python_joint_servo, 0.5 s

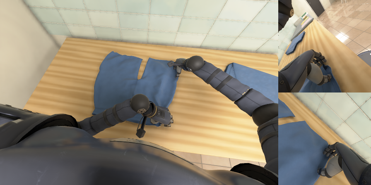R joints 53 31 -72 88 -148 59 -130, 606 -104 821, 0 1 -100, 98 21 0, 51, tips 16 13 125, 21 79 125, 4 80 125, -12 80 122, -27 82 109. L joints 5 15 -52 125 30 -81 -24, 257 -56 821, 0 -1 -100, -9 100 -1, 46, tips 15 -16 124, 21 -77 125, 4 -77 125, -12 -77 122, -27 -80 109. Torso joints 720. Base. Head 14 63. Camera 111 16 1411, 44 11 -89, 25 -97 0
right.servo_j([0.927, 0.540, -1.265, 1.531, -2.583, 1.029, -2.277])
right.gripper.move(0.051)
right.move_thumb(0.016, 0.013, 0.125)
right.move_index(0.021, 0.079, 0.125)
right.move_middle(0.004, 0.080, 0.125)
right.move_ring(-0.012, 0.080, 0.122)
right.move_little(-0.027, 0.082, 0.109)
left.servo_j([0.080, 0.259, -0.908, 2.183, 0.525, -1.419, -0.420])
left.gripper.move(0.046)
left.move_thumb(0.015, -0.016, 0.124)
left.move_index(0.021, -0.077, 0.125)
left.move_middle(0.004, -0.077, 0.125)
left.move_ring(-0.012, -0.077, 0.122)
left.move_little(-0.027, -0.080, 0.109)
torso.move(0.720)
base.move(0.000, 0.000, 0.000)
head.move(0.249, 1.099)

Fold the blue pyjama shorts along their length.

right.servo_j([0.925, 0.539, -1.265, 1.530, -2.585, 1.028, -2.275])
right.move_thumb(0.015, 0.014, 0.125)
right.move_index(0.021, 0.080, 0.125)
left.servo_j([0.110, 0.233, -0.905, 2.141, 0.536, -1.417, -0.427])
left.move_thumb(0.015, -0.017, 0.124)
left.move_ring(-0.012, -0.078, 0.122)
